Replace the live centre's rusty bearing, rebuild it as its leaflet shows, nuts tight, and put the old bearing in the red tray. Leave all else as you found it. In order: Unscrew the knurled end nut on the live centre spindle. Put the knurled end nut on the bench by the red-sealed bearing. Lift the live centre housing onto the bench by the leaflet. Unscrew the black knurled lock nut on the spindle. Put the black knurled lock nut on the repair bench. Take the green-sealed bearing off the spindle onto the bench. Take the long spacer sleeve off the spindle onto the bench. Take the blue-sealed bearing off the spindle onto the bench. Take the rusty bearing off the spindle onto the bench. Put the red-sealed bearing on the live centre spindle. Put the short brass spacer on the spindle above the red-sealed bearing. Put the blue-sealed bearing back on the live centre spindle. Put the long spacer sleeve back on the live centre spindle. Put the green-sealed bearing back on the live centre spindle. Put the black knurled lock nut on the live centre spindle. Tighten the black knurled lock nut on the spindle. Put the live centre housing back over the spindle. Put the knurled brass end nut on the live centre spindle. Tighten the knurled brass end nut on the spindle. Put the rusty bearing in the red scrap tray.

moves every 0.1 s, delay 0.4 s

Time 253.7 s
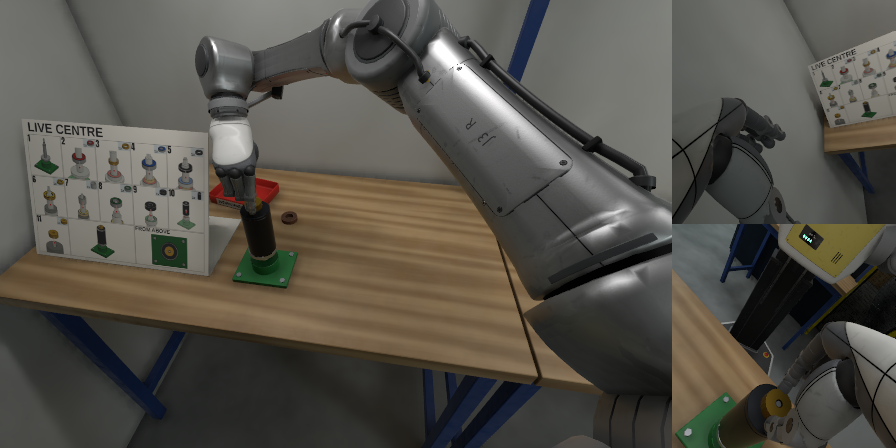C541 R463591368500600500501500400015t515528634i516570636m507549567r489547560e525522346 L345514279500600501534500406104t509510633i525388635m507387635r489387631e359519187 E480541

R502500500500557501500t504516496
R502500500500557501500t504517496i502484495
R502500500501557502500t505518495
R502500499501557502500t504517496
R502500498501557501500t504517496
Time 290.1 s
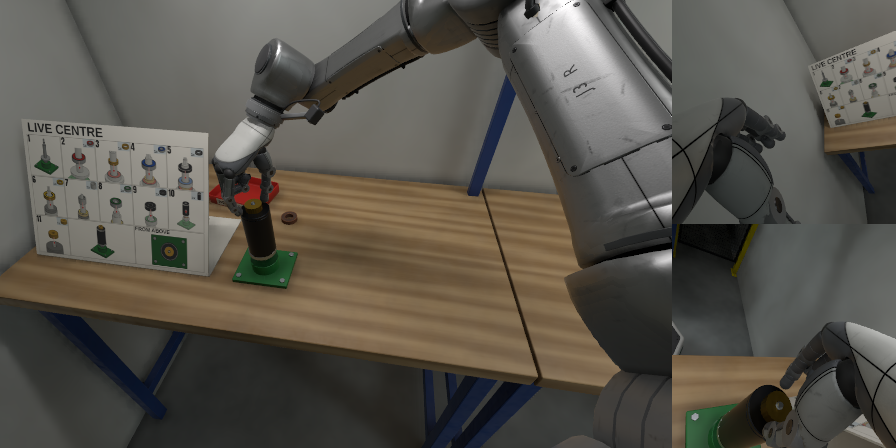C541 R463592368499600501440500420024t514523634i516579635m507547580r489543571e540515346 L344514279500600501534500406104t509510633i525388635m507387635r489387631e358520187 E480541

R500499499500468499500
R501499499500487498500
hold
hold
Rt501503500i500498500
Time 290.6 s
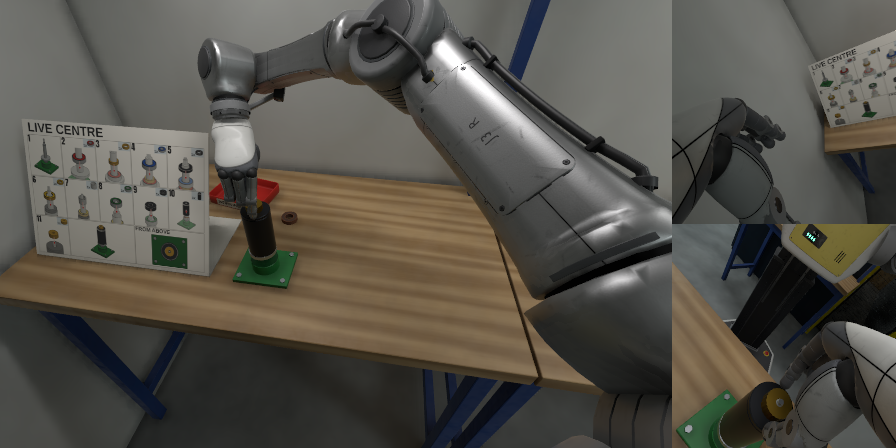C541 R463592368499600500530500405024t514523634i516579635m507547580r489543571e519525344 L345514278500600501534500406104t509510633i525388635m507387635r489387631e359520187 E480541

Rt501506500i500495500
Rt502509500i500492500
Rt502510500i500490500
Rt500500499i500495500
Rt501515496i502486496m500500499r500500499
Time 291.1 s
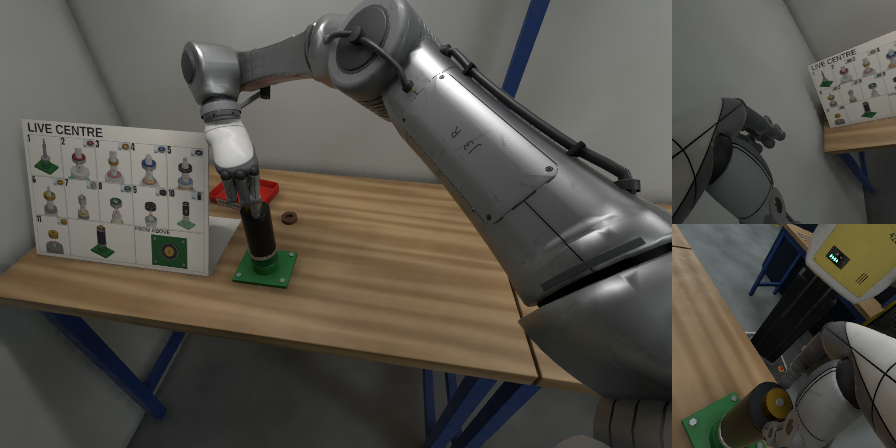C541 R463592368501600500534499406022t514524634i516578635m507547580r489543571e517525343 L345514278500600500534500406104t509510633i525388635m507387635r489387631e359520187 E480541

Rt503529489i505472489m500500496r500500497
Rt504539483i506464483
R502499499500502501500t504538484m500500497r500500497
R503499499500509501500t504538484i504464483m500500497r500500497
R503499499500517500500t505538483m500500497r500500497
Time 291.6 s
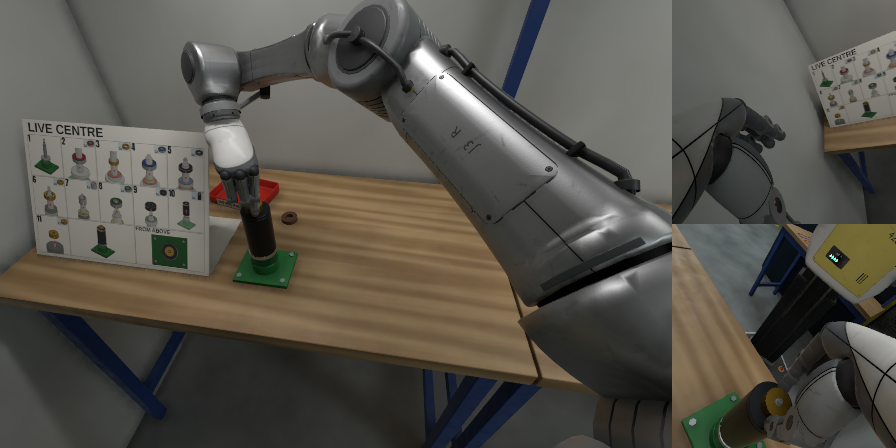C541 R463592368501600500534499406014t515530634i517572636m507547579r489543570e517525343 L345514278500600501534500406104t509510633i525388635m507387635r489387631e359520187 E480541

R503499499500527500500t505539483m500500497r500501497e518496505
R503500499500537501500t505539483m500500497r500501497
R503500498500547501500t505538483i505464483m500500497r500501497
R503500498500554501500t505539483m500500497r500501497
R503499498500557501500t505539483m500501497e552477502
